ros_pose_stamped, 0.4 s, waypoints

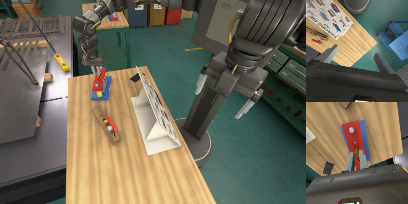R 492 -574 1011, 0 0 -100, 72 -69 0, 15. L 510 132 1336, -1 0 -100, 0 100 0, 110. Base. Camera 844 169 1635, -52 -40 -76, -67 74 6
right_pose: {position: {x: 0.4921, y: -0.5744, z: 1.0106}, orientation: {x: 0.920, y: 0.392, z: 0.001, w: 0.001}}
right_gripper: {position: 0.0147}
left_pose: {position: {x: 0.5104, y: 0.1317, z: 1.3355}, orientation: {x: 0.002, y: -1.000, z: 0.000, w: 0.003}}
left_gripper: {position: 0.1100}
base: {forward: 0.0000, left: 0.0000, turn_left: 0.000}

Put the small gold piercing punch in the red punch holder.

right_pose: {position: {x: 0.4918, y: -0.5742, z: 1.0046}, orientation: {x: 0.920, y: 0.392, z: 0.002, w: 0.001}}
right_gripper: {position: 0.0094}
